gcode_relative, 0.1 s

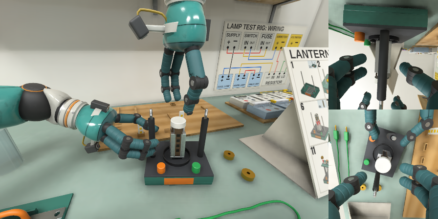R 420 -120 992, 0 0 -100, 100 8 0, 50, tips 0 -34 145, 12 33 147, -12 33 146. L 436 -64 906, -25 -91 -34, 96 -27 0, 50, tips 0 34 145, 12 -33 146, -12 -33 146. Base. Head -16 24. Camera 197 -25 1077, 88 -25 -41, -27 -96 0

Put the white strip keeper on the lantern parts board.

T1 G91 G1 X0.0 Y0.0 Z0.0 A0.0 B0.0 C0.0 S49.4
T2 G91 G1 X-2.1 Y-7.6 Z-3.1 A0.0 B0.0 C0.0 S50.4
